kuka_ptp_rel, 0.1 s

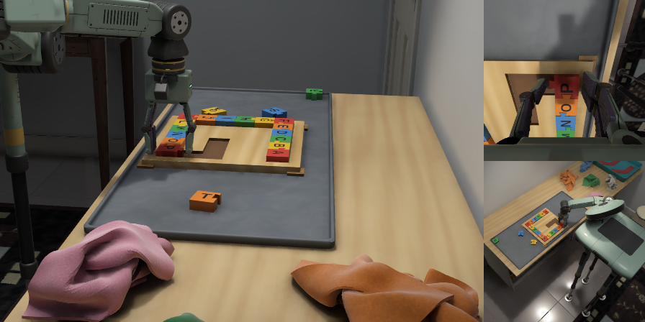R joints 87 109 -82 139 -71 81 141, 526 -78 44, 0 0 -100, -100 -1 0, 63. Torso joints 555. Base. Camera 826 -1457 517, -11 93 -34, 99 12 1

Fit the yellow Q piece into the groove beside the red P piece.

PTP_REL {A1 -0.10, A2 0.19, A3 0.47, A4 -0.18, A5 0.50, A6 0.21, A7 0.01}
